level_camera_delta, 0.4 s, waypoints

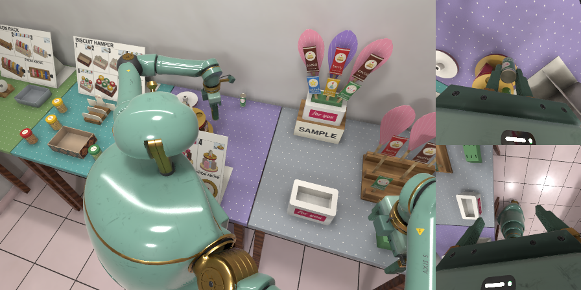R 330 671 219, 0 100 0, -3 0 -100, 110. L -70 881 865, 1 100 0, 19 0 -98, 29. Base. Camera 1049, -5 79 61, 100 6 0

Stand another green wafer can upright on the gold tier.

R500500500 L431480523500497501490 B500500500
